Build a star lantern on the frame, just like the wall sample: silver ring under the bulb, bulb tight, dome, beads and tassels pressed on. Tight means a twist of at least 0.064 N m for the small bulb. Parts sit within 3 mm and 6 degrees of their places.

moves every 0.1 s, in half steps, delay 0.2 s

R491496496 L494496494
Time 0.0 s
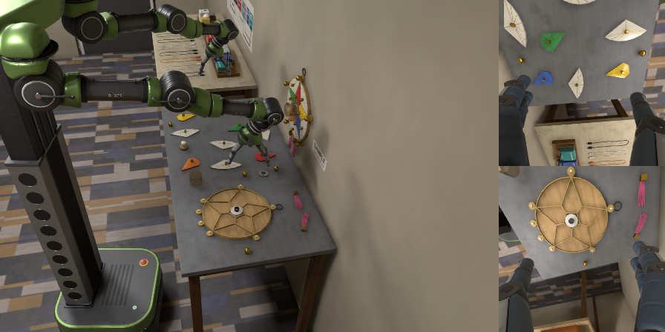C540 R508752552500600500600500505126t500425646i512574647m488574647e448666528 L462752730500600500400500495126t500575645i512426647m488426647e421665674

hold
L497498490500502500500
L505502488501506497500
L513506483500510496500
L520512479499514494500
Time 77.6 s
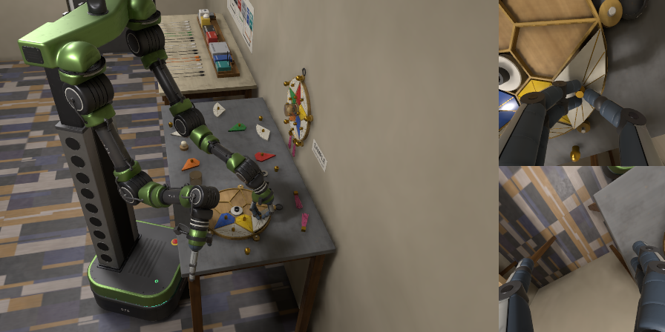C540 R469787463500600500522500598126t500425646i512574647m488574647e405764523 L523820545499600500595501468002t500511645i512491646m488494646e444748608

L498498504t500491496i500511495m500502499
Li500512495m500503499
hold
hold
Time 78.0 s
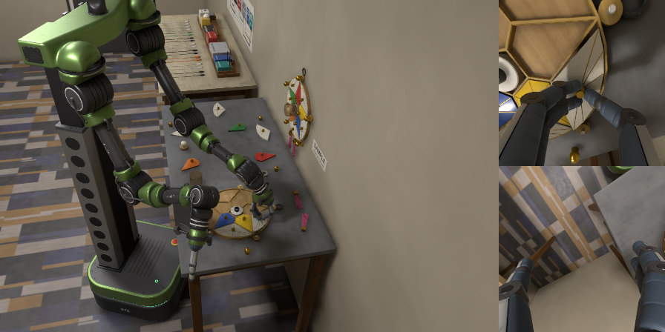C540 R469787463500600500522500598126t500425646i512574647m488574647e405764523 L524820545500600500595500468002t500511645i512491646m488494645e444747608

hold
hold
L497494502
L497490502
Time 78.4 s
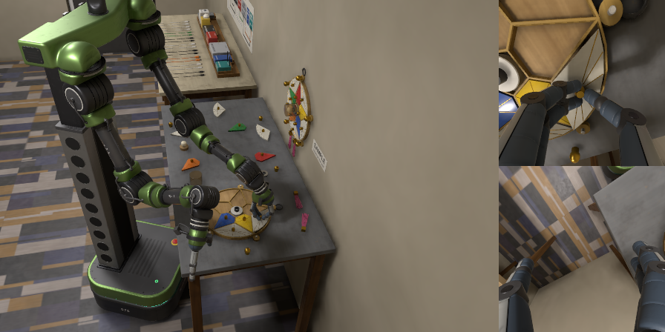C540 R469787463500600500522500598126t500425646i512574647m488574647e405764523 L524820545499600500595501468001t500511645i512491646m488494645e444748608

L499490503499496498500
L501492506499492498500
L501494506499490498500
L501494506502492499500
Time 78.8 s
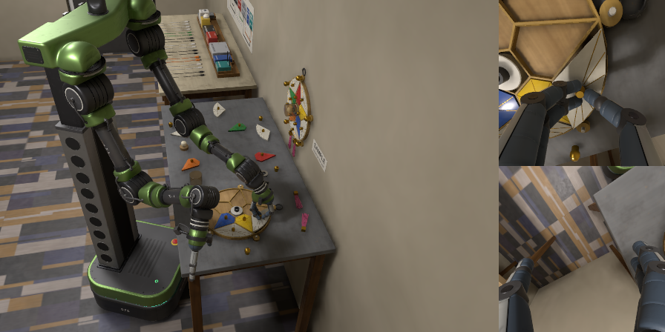C540 R469787463500600500522500598126t500425646i512574647m488574647e405764523 L524819545500600500596500470001t500511645i512491646m488494646e444748609

L500496504
L501496502500498500500
L499498503
hold
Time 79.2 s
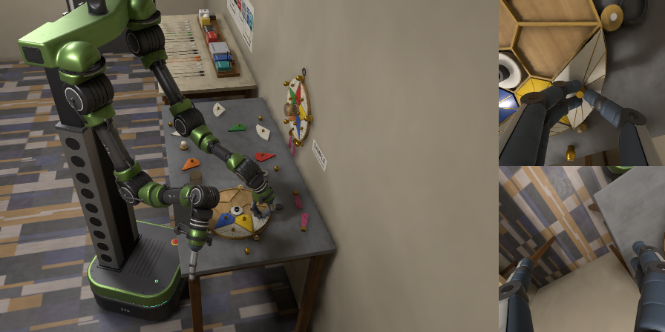C540 R469787463500600500522500598126t500425646i512574647m488574647e405764523 L524818546500600500597500474001t500511645i512491646m488494646e444748608

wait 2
L498498504500498500500
L498500504500496500500
L498502504
L498504504
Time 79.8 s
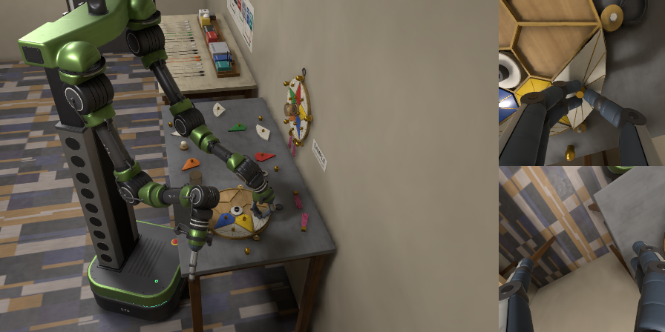C540 R469787463500600500522500598126t500425646i512574647m488574647e405764523 L524818546500600500597500475001t500511645i512491646m488494646e444748608

L497504502
L497506502
L497506502
L499506503
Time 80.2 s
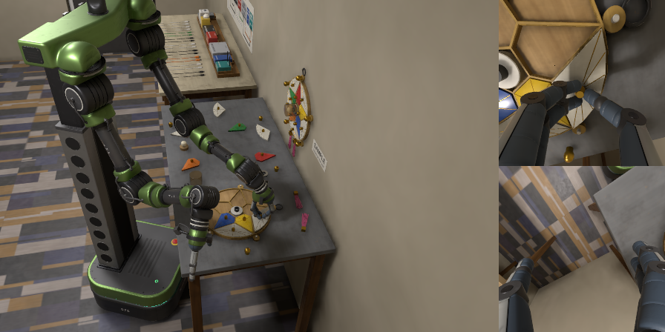C540 R469787463500600500522500598126t500425646i512574647m488574647e405764523 L524819546500600500597500476001t500511645i512491646m488494646e444748608

L498508504
L499506503
hold
hold
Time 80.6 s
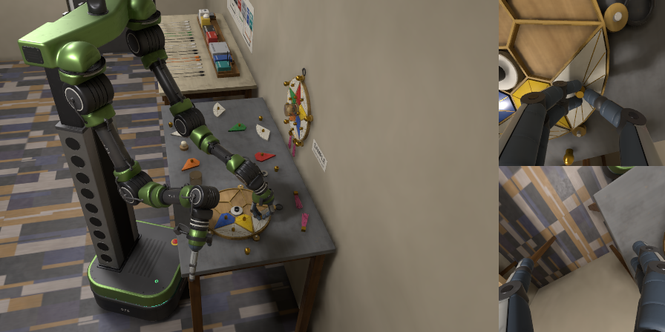C540 R469787463500600500522500598126t500425646i512574647m488574647e405764523 L524821546500600500597500476001t500511645i512491646m488494646e444747608

L498498504t500490495i500513494m500504499
hold
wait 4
Lt500493497i500508496m500502499
L499496503t500498500i500502500m500501500
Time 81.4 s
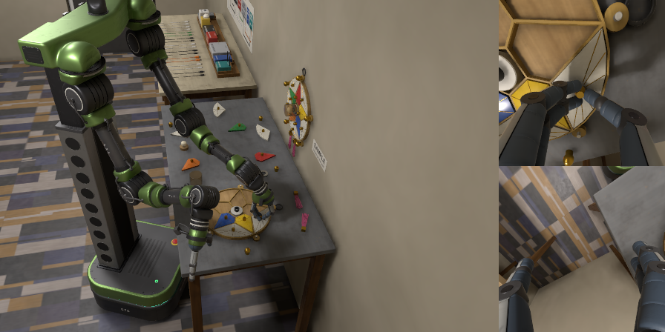C540 R469787463500600500522500598126t500425646i512574647m488574647e405764523 L524821546500600500597500476002t500512645i512491646m488494646e444747608

Lt500501500i500499500m500499500
Lt500502500i500498500m500497500
Lt500503500i500497500m500496500
Lt500506500i500494500m500492500
Lt500510500i500488500m500484500
Lt500507501i500488500m500482501
Li500493500m500490500
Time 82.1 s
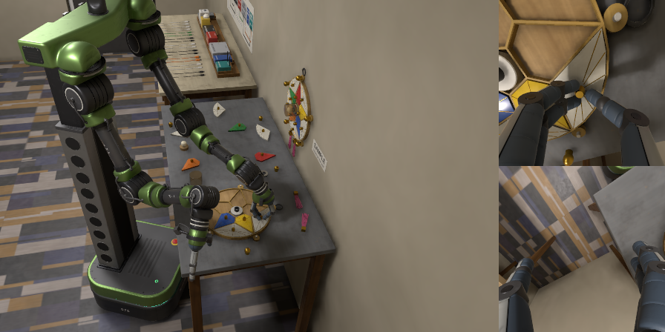C540 R469787463500600500522500598126t500425646i512574647m488574647e405764523 L524821546500600500597500476011t500516645i512487646m488490646e444747608

Li500498500m500497500
Lt500501500m500502500
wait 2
L497484502
L495470503
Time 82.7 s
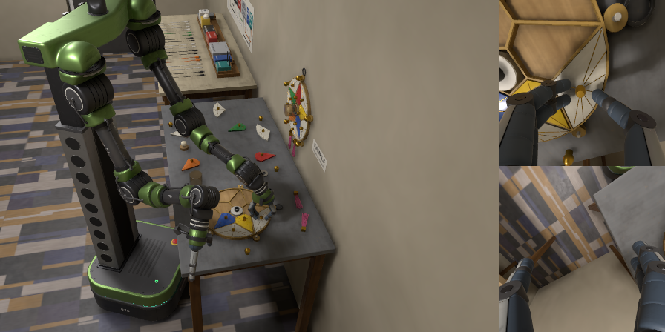C540 R469787463500600500522500598126t500425646i512574647m488574647e405764523 L524821546500600500597500476027t500522645i512478646m488479646e444747608

L497450514500498500500
L500442531500496500500
L505442562500490500500
L507454594500484500500
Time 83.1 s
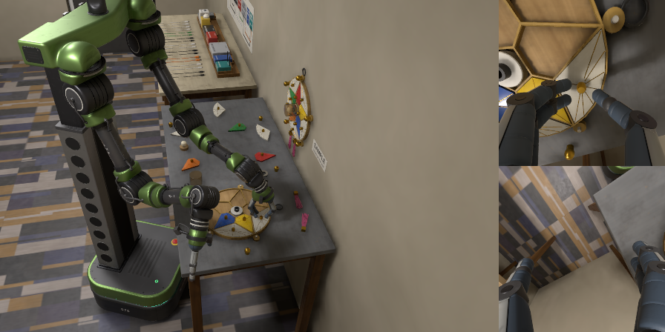C540 R469787463500600500522500598126t500425646i512574647m488574647e405764523 L524815547500600500597500476027t500522645i512478646m488479646e443750610

L507472617500480500500
L505488625500480500500
L504496628500480500500
L504498628500480500500
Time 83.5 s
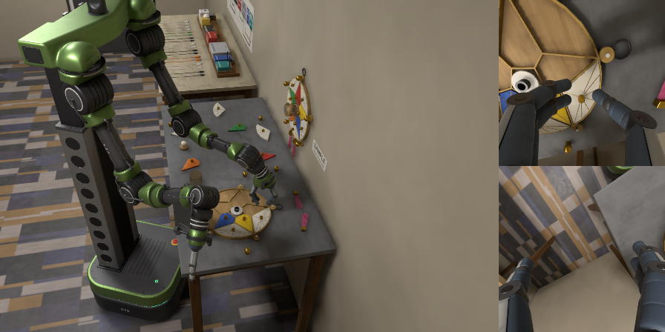C540 R469787463500600500522500598126t500425646i512574647m488574647e405764523 L525808562500600500599499485027t500522645i512478646m488479646e438757620

L501498627501480502500
L500500626501480502500
L499500628501480502500
L499500628502480499500
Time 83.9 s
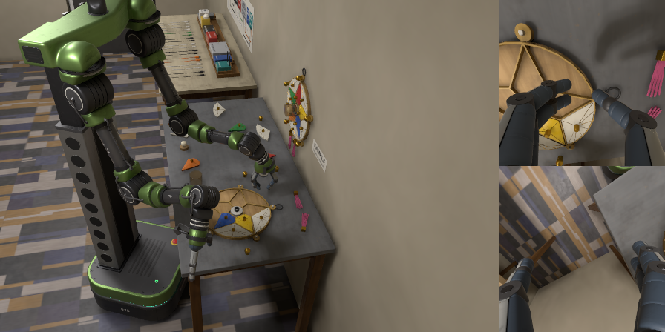C540 R469787463500600500522500598126t500425646i512574647m488574647e405764523 L526808584500600499600500497027t500522645i512478646m488479646e433762630

L499500628502480499500
L498500627502480499500
L501500627500480500500
L504500628500478500500
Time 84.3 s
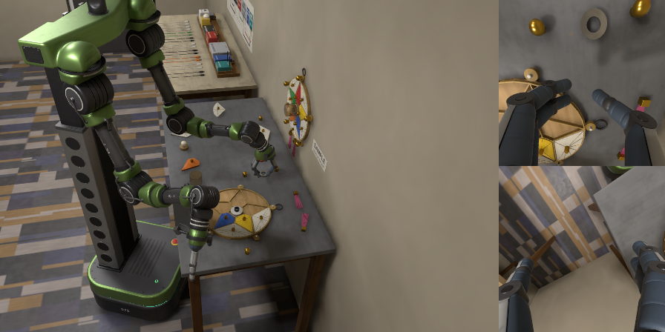C540 R469787463500600500522500598126t500425646i512574647m488574647e405764523 L526808606500600499600500509027t500522645i512478646m488479646e428766639

L506500627500478500500
L504500623503480501500
L502500625503480501500
L503500626502480499500
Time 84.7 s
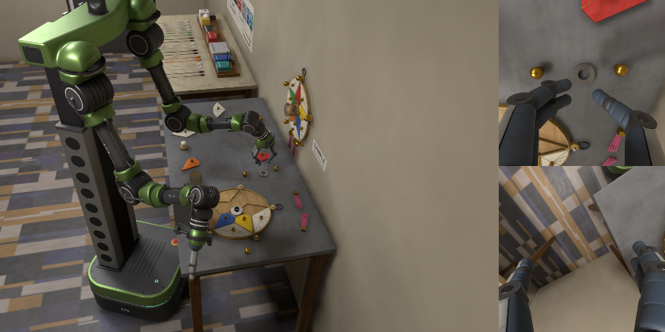C540 R469787463500600500522500598126t500425646i512574647m488574647e405764523 L527809631500600499597500523027t500522645i512478646m488479646e426767645

L501500627500480500500
L501500627500480500500
L501498627500480500500
L502498629502480499500
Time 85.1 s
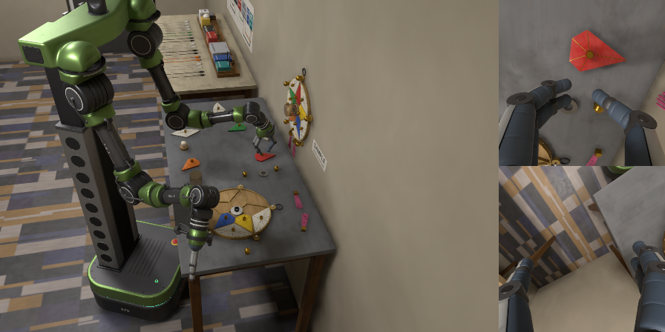C540 R469787463500600500522500598126t500425646i512574647m488574647e406764523 L527809650500600499594500533027t500522645i512478646m488479646e425767650

L501500627502480499500
L502500625502478499500
L503498626502478499500
L503496626502480499500
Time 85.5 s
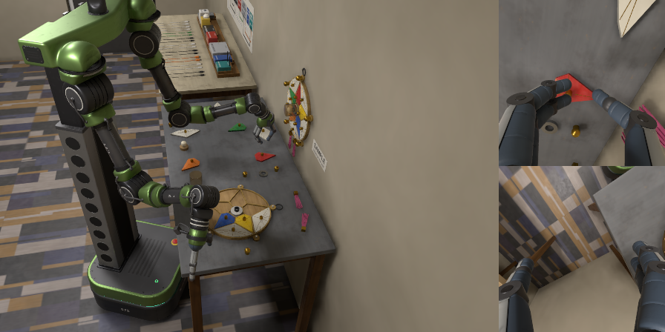C540 R469787463500600500522500598126t500425646i512574647m488574647e406764523 L528809674500600499589500546027t500522645i512478646m488479646e427767655

L501500627500480500500
L499504624500480500500
L498514610501482502500
L500522591503486501500
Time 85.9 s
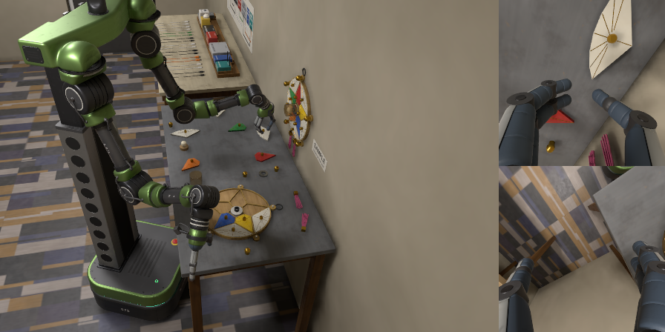C540 R469787463500600500522500598126t500425646i512574647m488574647e406764523 L528809696500600499583500557027t500522645i512478646m488479646e432765661

L502530562502490499500
L499534538502494499500
L498532520
L498526508
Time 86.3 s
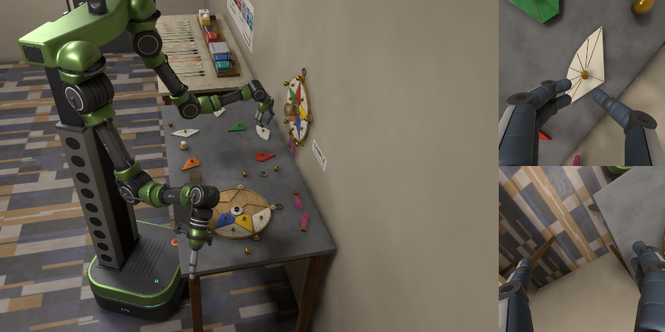C540 R469787463500600500522500598126t500425646i512574647m488574647e406764523 L529814709500600499578500562027t500522645i512478646m488479646e435763666

hold
L498506501
hold
hold
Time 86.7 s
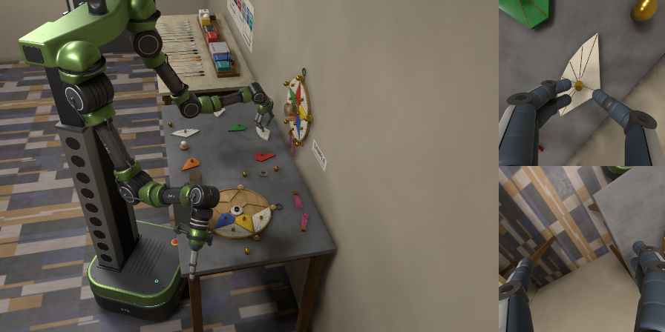C540 R469787463500600500522500598126t500425646i512574647m488574647e406764523 L529817710500600500578500562027t500522645i512478646m488479646e435763666

L497498499
hold
hold
L498498497
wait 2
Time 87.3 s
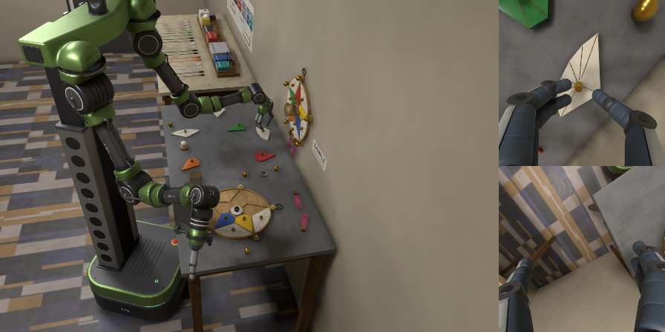C540 R469787463500600500522500598126t500425646i512574647m488574647e406764523 L529818710500600500578500562027t500522645i512478646m488479646e435763666

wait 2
L499502498
L499506498
L499510498
L499512498
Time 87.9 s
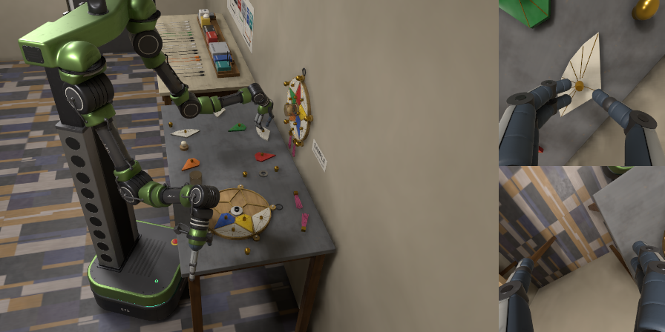C540 R469787463500600500522500598126t500425646i512574647m488574647e406764523 L529818710500600500578500562027t500522645i512478646m488479646e435763666

L499512498
L499512498
L499512498
L499510498
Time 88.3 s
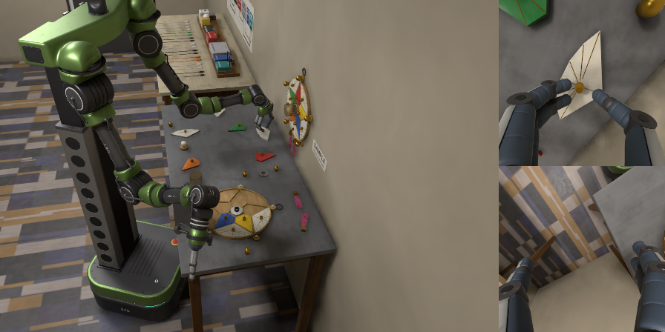C540 R469787463500600500522500598126t500425646i512574647m488574647e406764523 L529820709500600500578500562027t500522645i512478646m488479646e435763666

L497510499
L497508499
hold
hold
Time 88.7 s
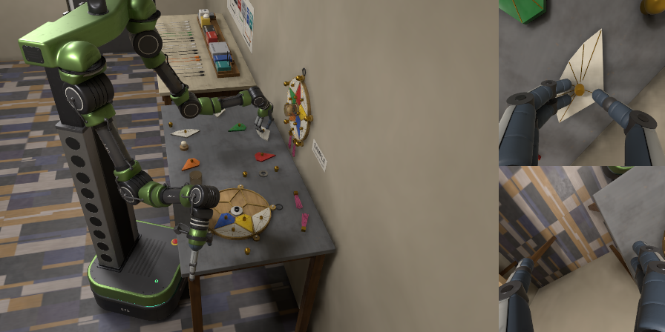C540 R469787463500600500522500598126t500425646i512574647m488574647e406764523 L529822709500600500578500562027t500522645i512478646m488479646e435763666

hold
Lt500497500i500503500m500502500
Lt500495500i500504500m500504500
Li500504500
Lt500495500i500504500m500504500
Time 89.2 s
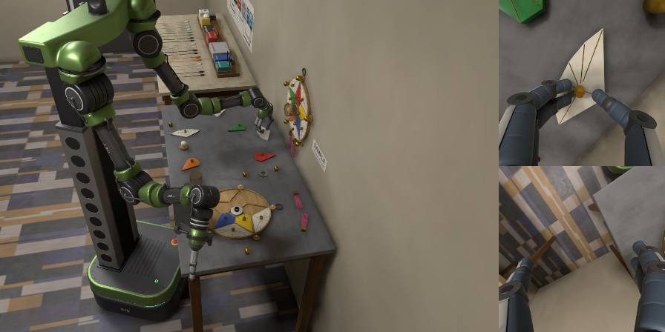C540 R469787463500600500522500598126t500425646i512574647m488574647e406764523 L529823709500600500578500562023t500520645i512480646m488480646e435763666

Lt500495500i500504500m500504500
Lt500495500i500504500m500504500
Lt500495500i500504500m500504500
Lt500495500i500504500m500504500
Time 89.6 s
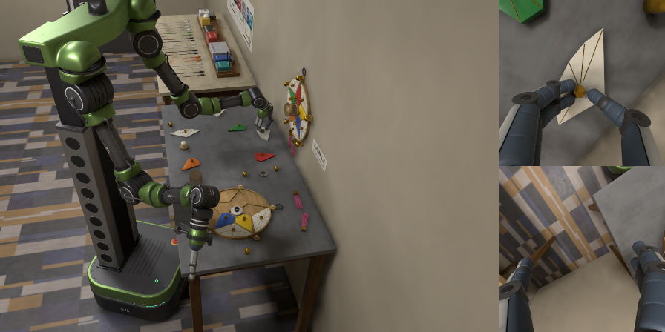C540 R469787463500600500522500598126t500425646i512574647m488574647e406764523 L529823709500600500578500562013t500515645i512484646m488485646e435763666

Lt500495500i500504500m500504500
Lt500495500i500505500m500504500
Lt500501500i500499500m500504500
Lm500505500
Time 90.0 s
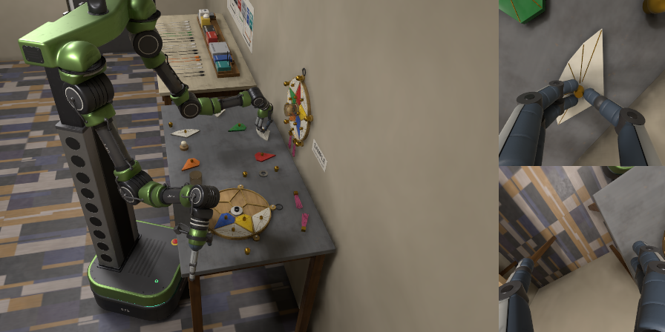C540 R469787463500600500522500598126t500425646i512574647m488574647e406764523 L529823709500600500578500562005t500510646i512487647m488489647e435763666

Lt500501499i500499499m500505500
Lm500505500
Lt500495498i500503499m500502499
Lt500492498i500505499m500503498
hold
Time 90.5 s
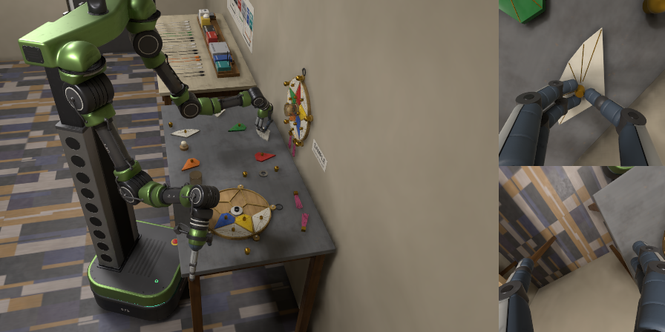C540 R469787463500600500522500598126t500425646i512574647m488574647e406764523 L529823709500600500578500562006t500512646i512486646m488493647e435763666

Lt500493497i500506498m500504497
Lt500493497i500508497m500505498
Lt500492496i500509497
hold
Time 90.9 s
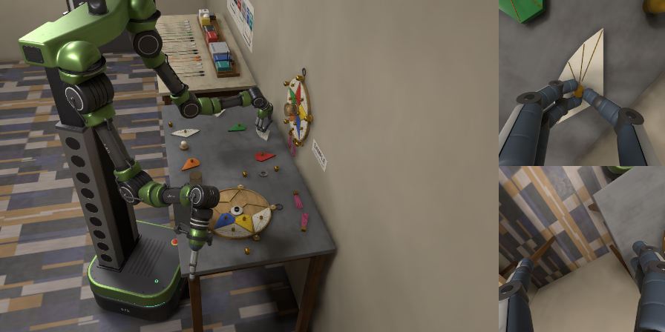C540 R469787463500600500522500598126t500425646i512574647m488574647e406764523 L529823709500600500578500562002t500509645i512487647m488494646e435763666

Li500509497m500503499
Lm500502499
hold
hold
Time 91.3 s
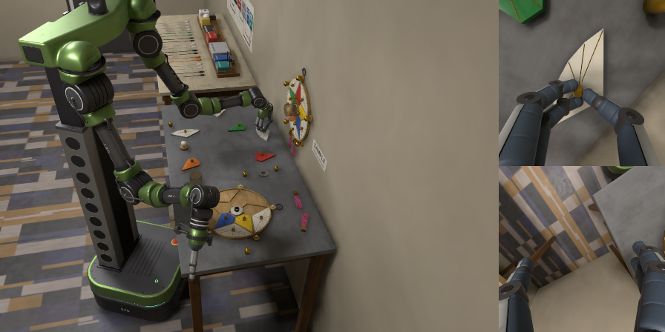C540 R469787463500600500522500598126t500425646i512574647m488574647e406764523 L529823709500600500578500562000t500508645i512487646m488496645e435763666

hold
L500484500
L500470500i500510496m500501500
L500448500
L495434496
L490424476
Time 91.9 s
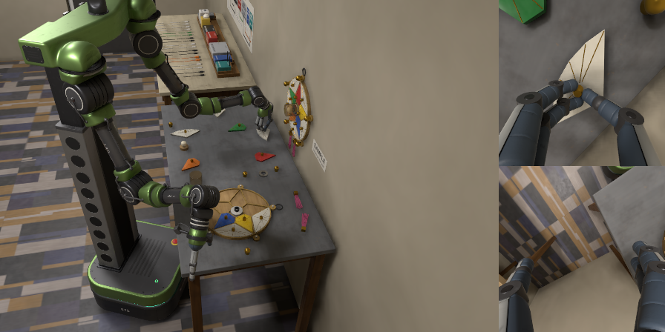C540 R469787463499600500522500598126t500425646i512574647m488574647e406764523 L529820709500600500578500562000t500508644i512487647m488496645e435763666

L479426449
L469446421i500511496
L459468403498502501500t500492496i500512495
L455488392t500490496i500513495m500502499
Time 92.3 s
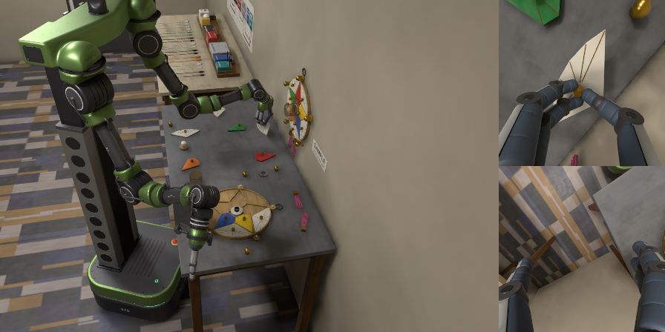C540 R469787463499600500522500598126t500425646i512574647m488574647e406764523 L527808704501600500578499562000t500508644i512487646m488496645e432764663

L454498388t500490495i500514494
L458502386
L460500386500502500500m500503499
L460496386
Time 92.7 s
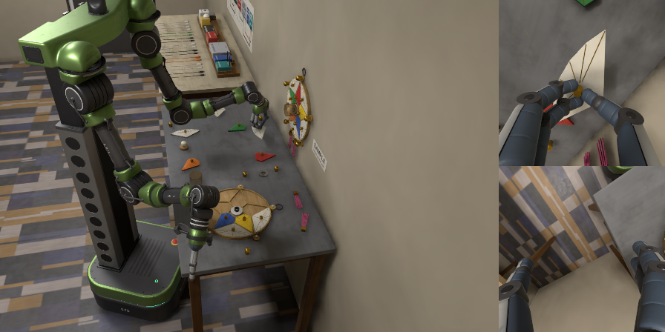C540 R469787463499600500522500598126t500425646i512574647m488574647e406764523 L520806686501600500579500562000t500508644i512487646m488496645e422768656

L458496386t500492497m500501500
L456498387498502501500t500493497i500513495
L456500387t500492497
L455500385498502501500t500490496i500515494m500502499
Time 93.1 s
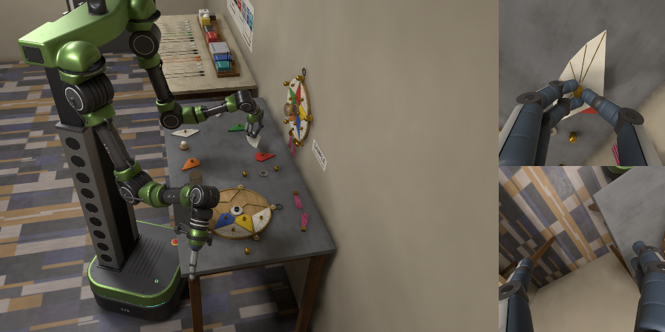C540 R469787463499600500522500598126t500425646i512574647m488574647e406764523 L512805663501600500579499561000t500508644i512487646m488496645e414770651

L454498383
L454498383498502501500t500492497i500514495m500501500
L453498386t500491496i500515494
L458500386498502501500i500515493m500502499
